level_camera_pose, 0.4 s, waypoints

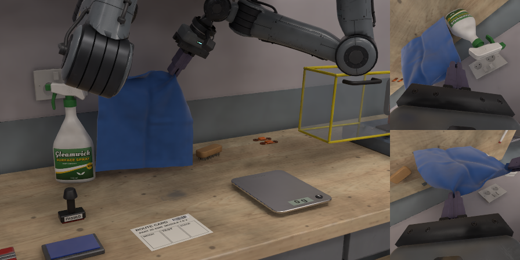R -57 220 1302, -56 81 17, -76 -41 -51, 3. L -222 222 1197, -25 82 51, -87 -42 26, 3. Base. Camera 510, 0 29 96, 100 0 0
R486555575444581517424459449003 L445555549475582551413458526003 B500500500

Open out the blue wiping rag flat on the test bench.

R486555575444581517425458449000 L445555549475582551413457526000
